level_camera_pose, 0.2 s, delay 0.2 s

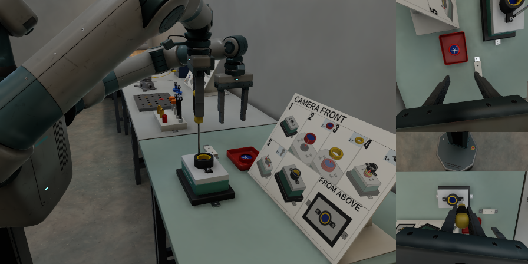R 0 279 862, 0 100 0, -15 0 99, 29. L 124 374 1062, 0 100 0, -96 0 -30, 75. Base. Camera 511, 0 37 93, 100 1 0
R500570465500600500485500599029 L531594515500600500404500470075 B500500500

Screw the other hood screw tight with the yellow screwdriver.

R500570465500600500405500532020
